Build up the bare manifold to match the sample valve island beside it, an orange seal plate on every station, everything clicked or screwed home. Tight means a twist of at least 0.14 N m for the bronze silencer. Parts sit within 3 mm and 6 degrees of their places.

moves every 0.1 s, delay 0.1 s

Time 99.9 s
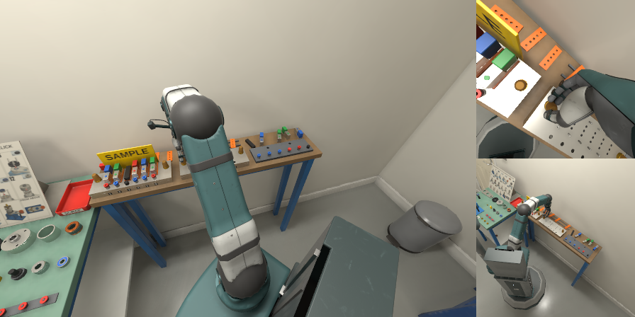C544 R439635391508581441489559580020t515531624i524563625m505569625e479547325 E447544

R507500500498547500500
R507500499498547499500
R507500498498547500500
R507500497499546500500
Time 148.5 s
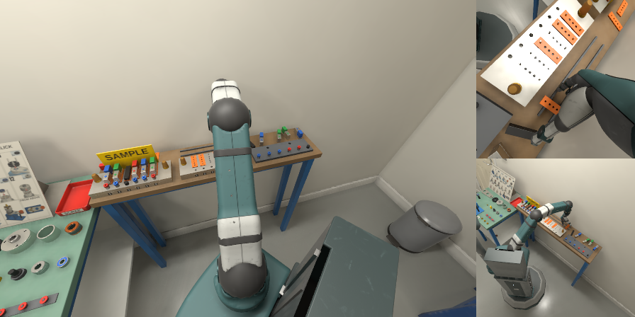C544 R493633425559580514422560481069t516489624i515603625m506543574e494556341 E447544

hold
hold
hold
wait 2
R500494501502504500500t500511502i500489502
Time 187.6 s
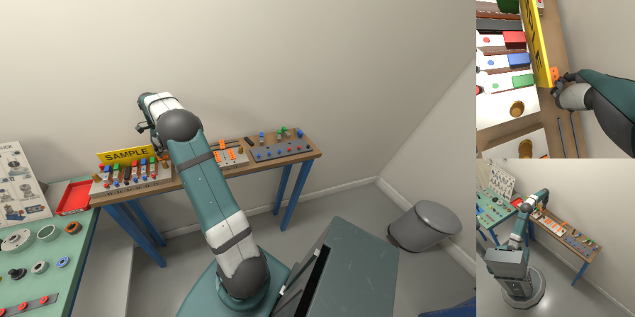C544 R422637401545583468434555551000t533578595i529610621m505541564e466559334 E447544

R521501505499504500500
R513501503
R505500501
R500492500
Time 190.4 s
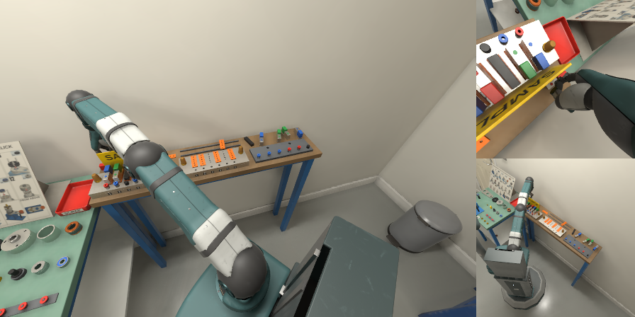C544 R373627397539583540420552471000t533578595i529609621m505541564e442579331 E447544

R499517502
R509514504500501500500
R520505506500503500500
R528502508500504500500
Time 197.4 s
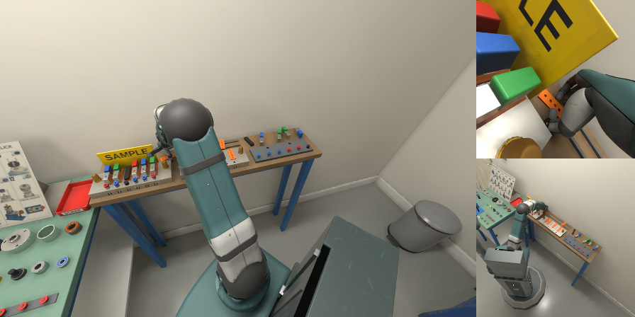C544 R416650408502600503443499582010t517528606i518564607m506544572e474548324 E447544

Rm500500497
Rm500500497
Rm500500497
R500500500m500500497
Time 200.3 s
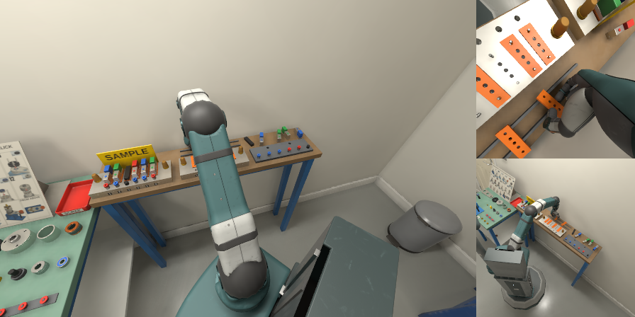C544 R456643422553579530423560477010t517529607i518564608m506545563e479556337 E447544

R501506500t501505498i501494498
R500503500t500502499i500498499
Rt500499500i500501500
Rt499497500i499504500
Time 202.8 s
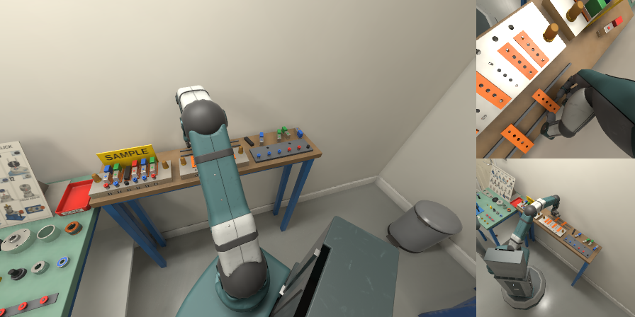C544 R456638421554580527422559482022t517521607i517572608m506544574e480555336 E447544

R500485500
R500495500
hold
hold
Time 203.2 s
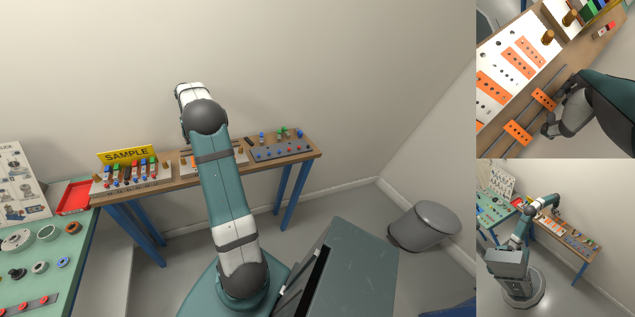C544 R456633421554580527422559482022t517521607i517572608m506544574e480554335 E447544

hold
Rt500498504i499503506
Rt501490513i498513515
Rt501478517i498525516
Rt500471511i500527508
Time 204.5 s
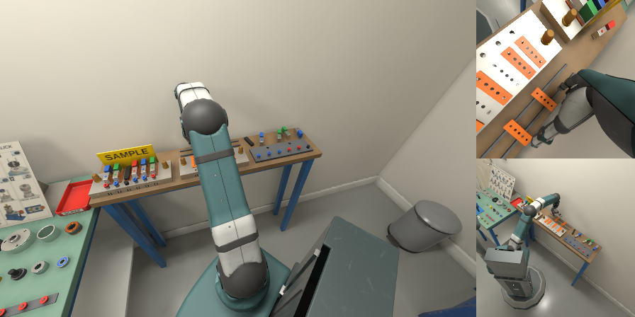C544 R456632421554580526421559483070t515489623i515605624m506544574e481553334 E447544

R502501496506525507500t500504500
R503507495509534510500t500502500i500499500
R503508495510538513500t500509501i500492501m500500498
R502508497510540516500t500501500i500500499m500499500
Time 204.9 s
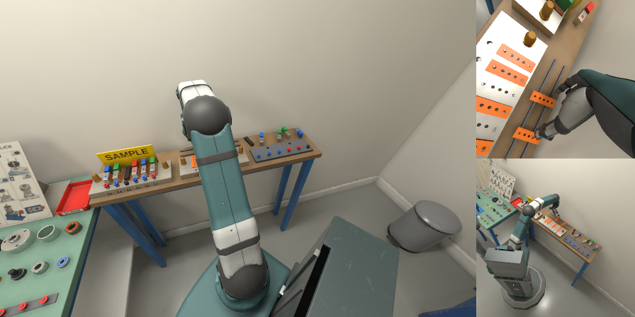C544 R457631419554583515416551516056t515499624i515595626m506544574e483549330 E447544

R502508499509540518500t500498499i500502499m500500501
R502509502508540520500t500496499m500500501
R502509505508539521500
R501508507507536521500
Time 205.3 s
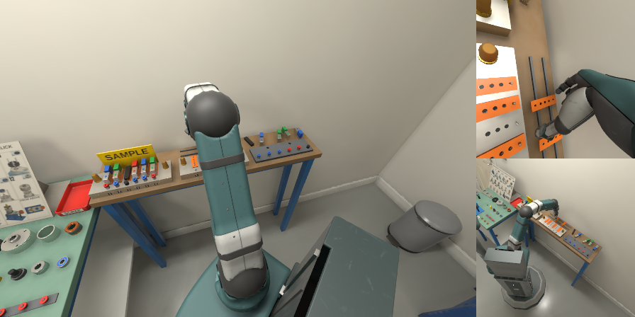C544 R458635418535594500431526568054t515500624i515595625m506543574e487545324 E447544

R501507506506531521500
R501506505505524517500
R501504504504516512500
R501502502502509507500
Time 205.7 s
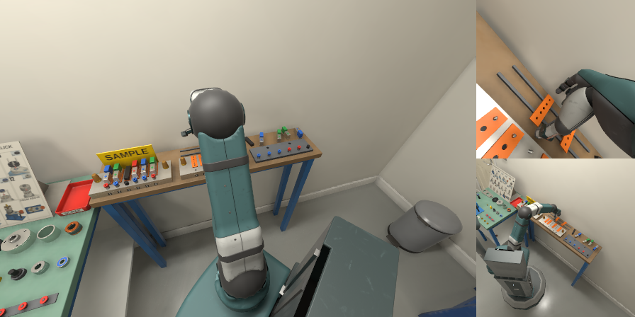C544 R457638421507600499464504593055t515499624i515595625m506543574e489543321 E447544

hold
R500500500
hold
hold
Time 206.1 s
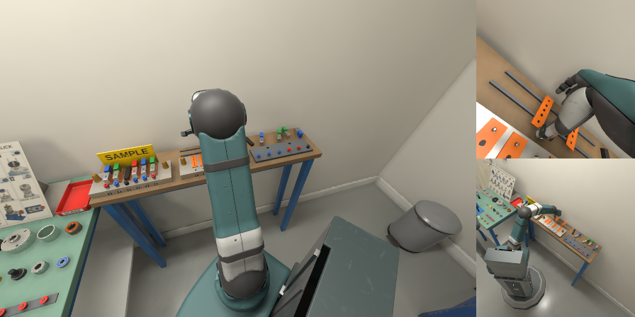C544 R457639421501600500472500596055t515499624i515595625m506543574e489543321 E447544

hold
R500507500
R500514500
R500516500
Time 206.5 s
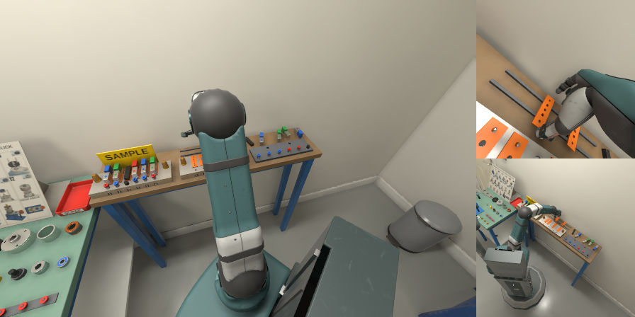C544 R457641422501600500472500596055t515499624i515595625m506543574e489543322 E447544

R500513499
R500508499
hold
hold
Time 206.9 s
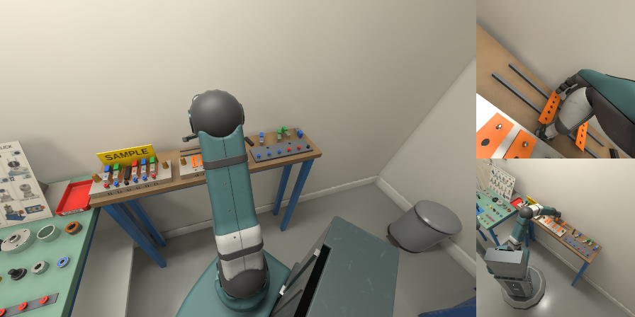C544 R457646421501600500472500596055t515499624i515595625m506543574e489544324 E447544

Rt500506500i500493500
hold
Rt500506500i500494500
Rt500506500i500494500
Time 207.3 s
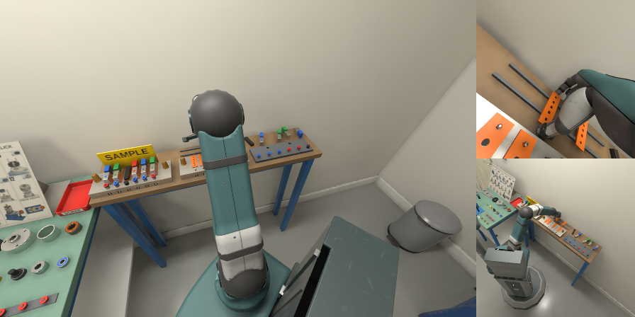C544 R457646421501600500472500596048t515504624i515589625m506543574e489544324 E447544

Rt500503500i500496500
Rt500507501i500492501m500500497
hold
Rt500509500i500492500m500500497
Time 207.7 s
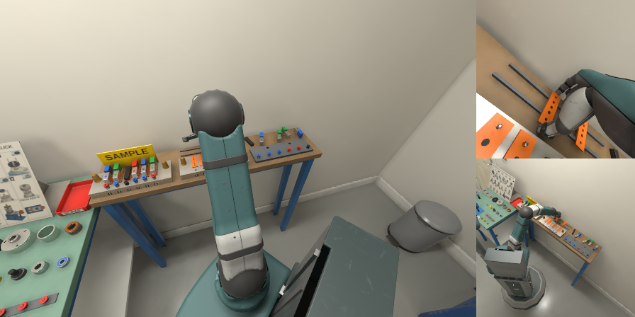C544 R457646421501600500472500596046t515505624i515588625m506544573e489544324 E447544

Rm500500497
hold
Ri501492500m500500497
R500497500
R500485499m500500497
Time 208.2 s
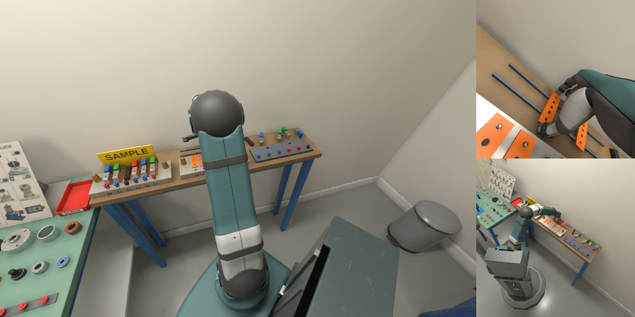C544 R457646421501600500472500596045t515505624i515588625m506544568e489544324 E447544

R502471495
R509466481
R516469465500500499500m500501498
R520481455
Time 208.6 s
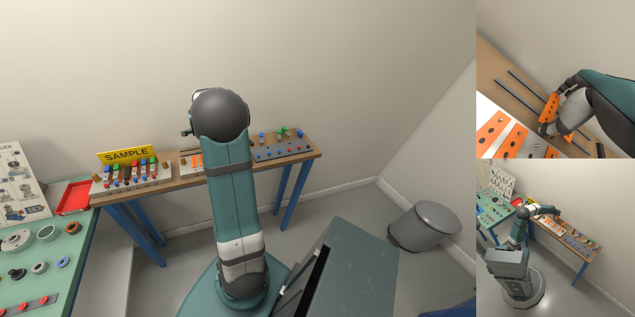C544 R459635416501600500472500596045t515505624i515588625m506544566e491541317 E447544

R520494453500501499500
R516507464
R510513479
R504512491
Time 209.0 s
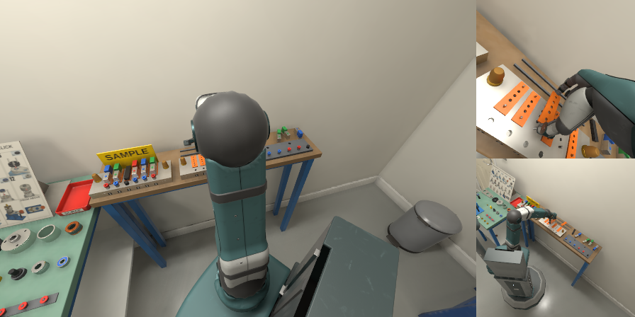C544 R466633400501600501473499596046t515505624i515588625m506545564e496535300 E447544

R501507497
hold
R500501500
hold
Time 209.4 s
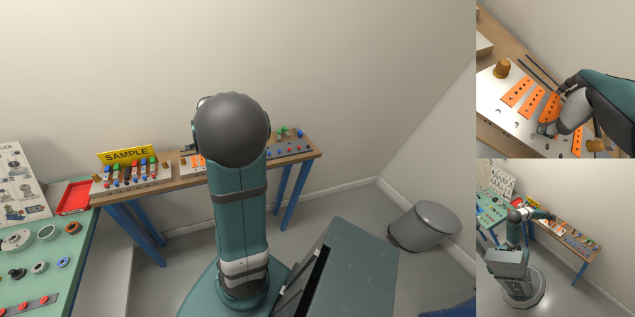C544 R467636398502600501473500596046t515505624i515588625m506545564e496535300 E447544

hold
R500502500
R501505499499501501500
R500505499
R500504499
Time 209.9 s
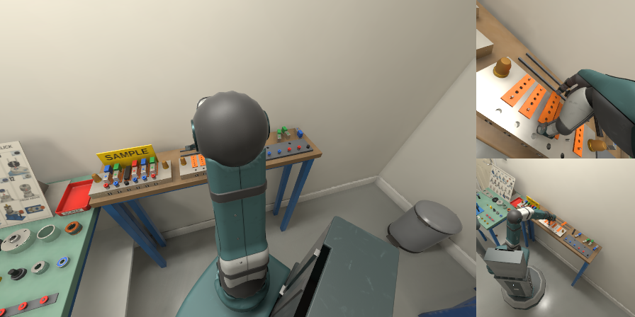C544 R467637398501600500474500596046t515505624i515588625m506545564e496535300 E447544

R500503499500500500500
R501501500
R501500501
hold
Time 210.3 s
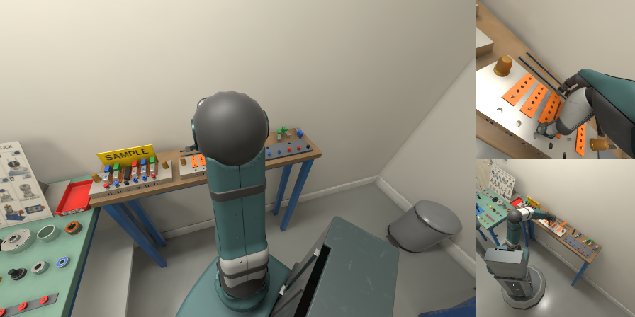C544 R467638398501600500474500596046t515505624i515588625m506545564e496535301 E447544

R499501501
hold
R500501500
hold
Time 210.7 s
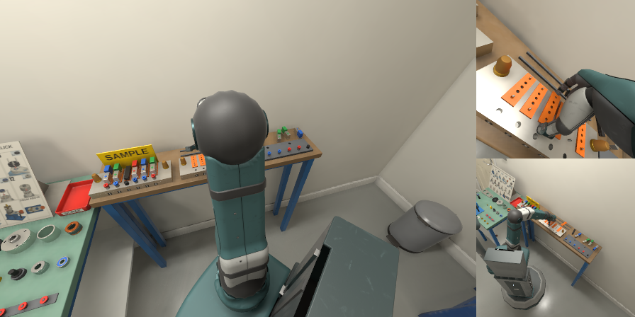C544 R467638398501600500474501596046t515505624i515588625m506545564e496535301 E447544

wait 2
Rt501504500i500496500
Rt499500500i500499500
Rt500498500i500502500
Rt500496500i500504500
Rt500493500i500508500m500499502
Rt500495500i500506500m500499505
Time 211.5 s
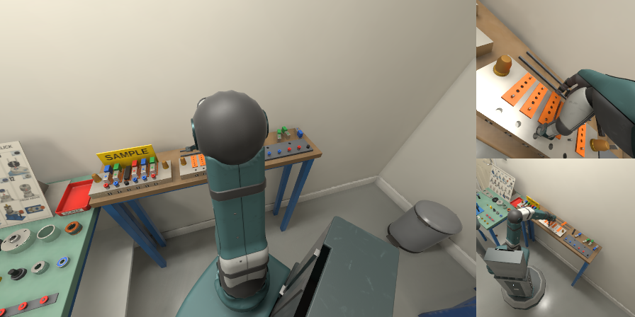C544 R467638398501600500474500596049t515503624i515590625m506545564e496535301 E447544

Rt500498500i500503500m500500506
Rm500500506
R500495499i500499500m500500505
R500486499
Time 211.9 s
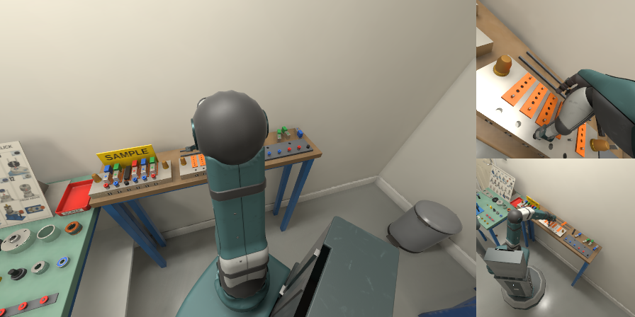C544 R467638398501600500474500596056t515498624i515596625m506544571e496535301 E447544

R500484500
R500490500
hold
hold
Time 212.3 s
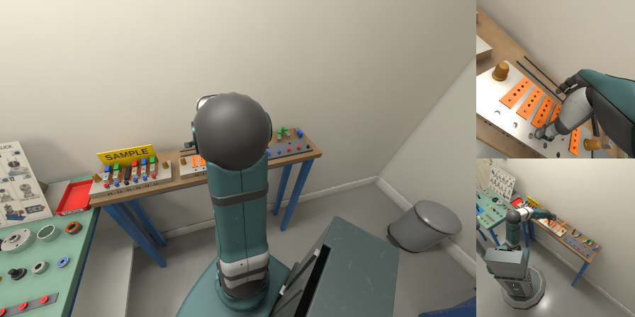C544 R467633398501600500474500596055t515499624i515595625m506544574e496534298 E447544

hold
R501494504t501501500i500499500
R503489510500501500500
R508493521500503500500t500501500
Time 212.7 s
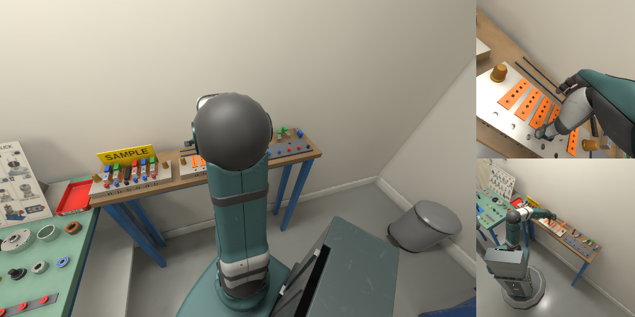C544 R467631399501600500474500597055t515499624i515594625m506544574e496534298 E447544

R513502532500504499500
R518508544500504499500
R520510551501505499500
R520510549501505499500
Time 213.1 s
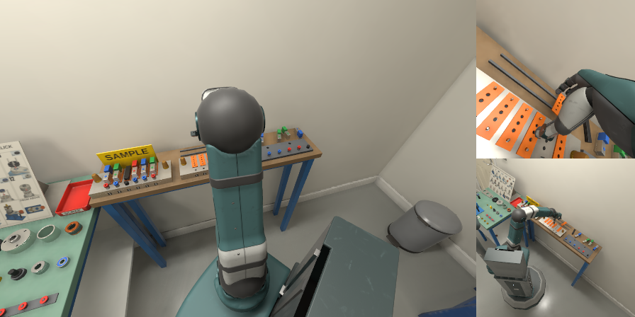C544 R473632414502600499479501598054t515500624i515594625m506544574e496537308 E447544

R518510540501504499500
R512513526
R507515514
R503510505
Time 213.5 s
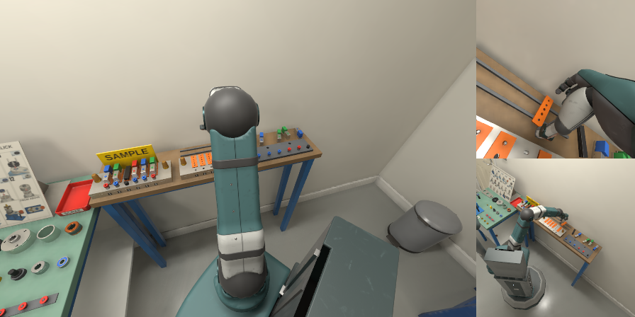C544 R479638428503600499484501599054t515500624i515594625m506544574e495543322 E447544

hold
R501500500
hold
hold
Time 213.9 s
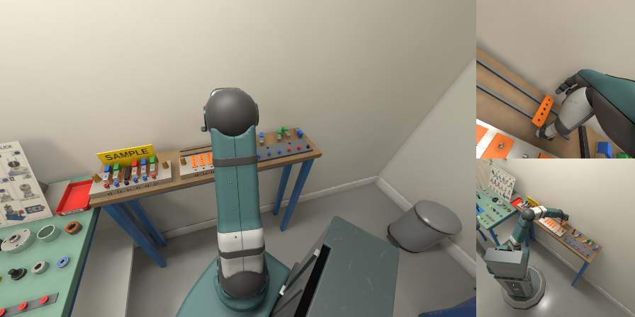C544 R479639429503600500484500599054t515500624i515594625m506544574e495544324 E447544

hold
R499506500
R499513500501500500500
R500516500
R500514500
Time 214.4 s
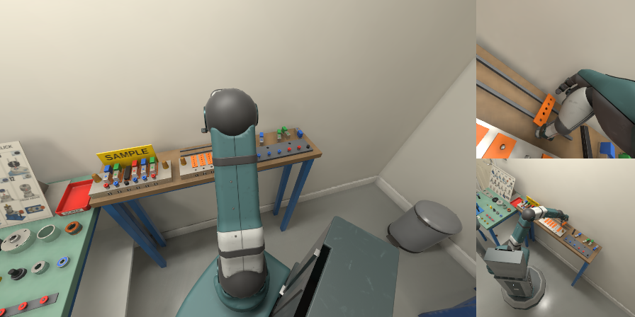C544 R479642429503600501484500599054t515500624i515593625m506544574e495544325 E447544

R500508500
hold
hold
R500500500t500506500i500494500
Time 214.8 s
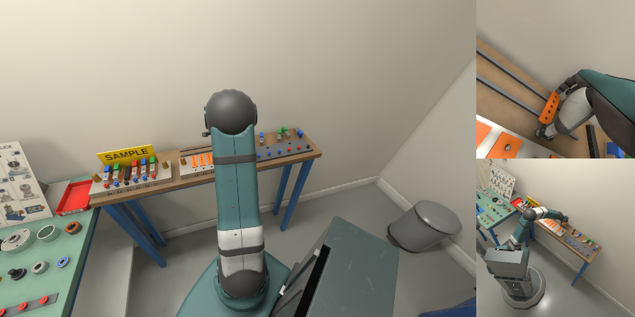C544 R479645429503600501484500599054t515500624i515593625m506544574e495545327 E447544

hold
Rt500506500i500494500
Rt500501500i500499500
Rt500504500i500495500
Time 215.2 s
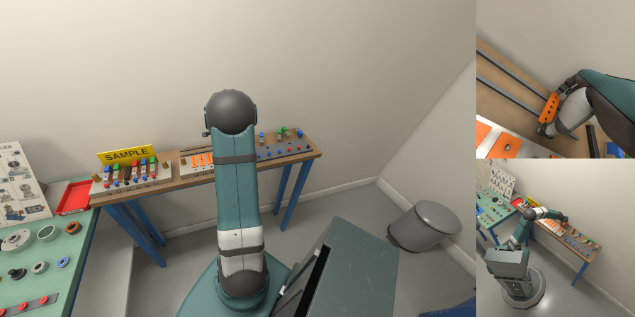C544 R479646429503600501484500599047t515504624i515589625m506544574e495545327 E447544

Rt500507500i500492500m500500497
hold
Rt500509500i500492500m500500497
Rm500500497
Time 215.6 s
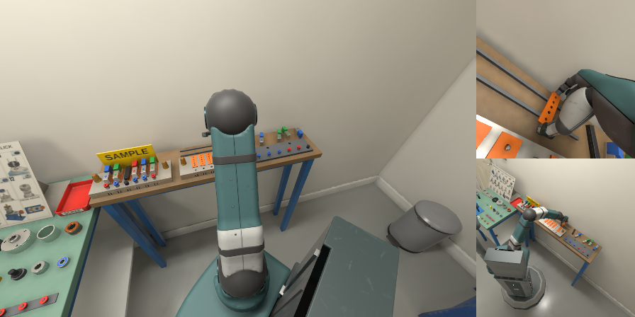C544 R479646429503600501484500599046t515505624i515588625m506544571e495545327 E447544

Rm500500497
Rm500500497
R500498500
R500488499m500500497
R500477497
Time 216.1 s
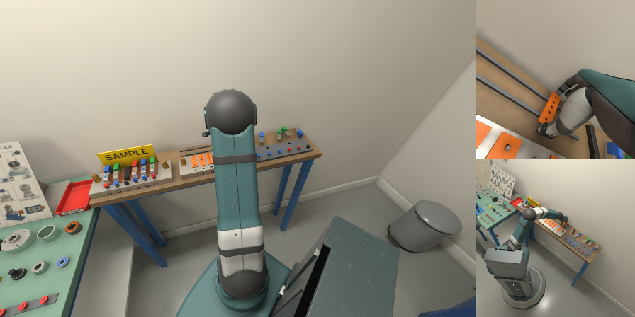C544 R479645429503600501484500599046t515505624i515588625m506544567e495545327 E447544

R502469488500499499500
R503468477500497498500
R505477464501495497500
R506489456501494496500
